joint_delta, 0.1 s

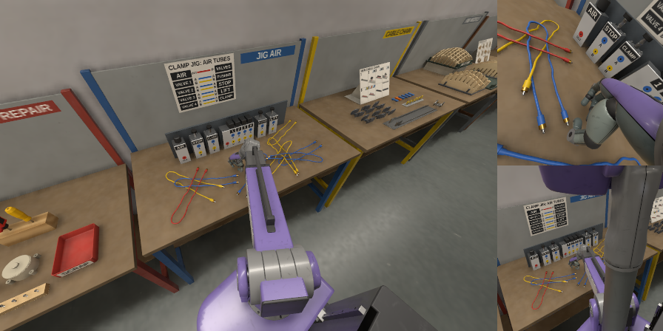R joints 36 81 90 27 -63 -52, 591 -287 57, -11 5 -99, 98 16 -11, 12, tips 17 26 104, 17 70 106, 6 36 87, -8 31 78, -18 32 70. Torso joints 708. Base. Camera 16 118 838, 51 -45 -73, -66 -75 0

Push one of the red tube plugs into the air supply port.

R500500500500500500499t500500500i500500500m500500500l500501500 B540504500
